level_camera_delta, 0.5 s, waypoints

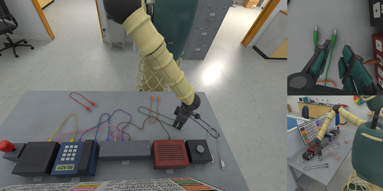R 256 708 374, 0 100 0, -51 0 -86, 27. Base. Camera 1593, 5 77 64, 100 -6 0

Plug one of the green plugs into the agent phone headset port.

R505521506500489500500 B500500500
